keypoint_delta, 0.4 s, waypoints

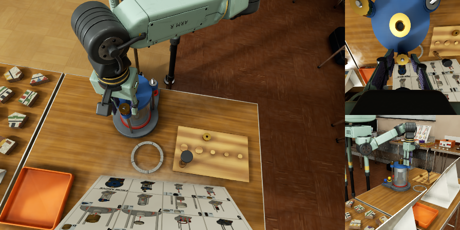R -91 473 241, 0 100 0, 98 0 -19, 42. Base. Camera 1457, 7 90 42, 100 -8 0

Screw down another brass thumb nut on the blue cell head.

R500500500513500449487500550 B500500500
